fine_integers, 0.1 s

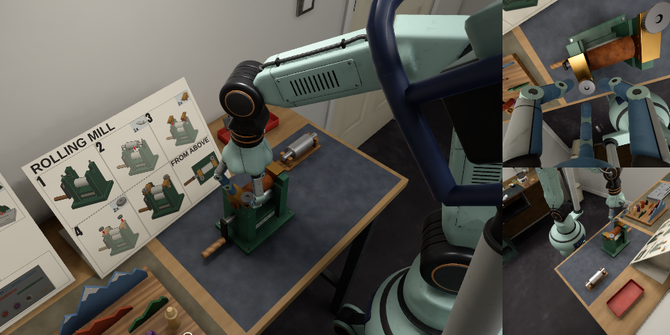R 360 102 197, 1 0 -100, -86 -51 -1, 44, tips 0 -30 146, 26 15 146, -26 15 146. Base. Camera 47 519 820, 40 -56 -73, -81 -59 0
36011,10202,19676,-27215,15556,-97,4363,0,-2994,14634,2586,1471,14621,-2589,1470,14621,0,0,0

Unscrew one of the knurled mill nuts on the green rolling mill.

35882,10125,18301,-27162,15651,-97,4408,0,-3010,14637,2615,1493,14631,-2616,1494,14630,-16,-12,-1
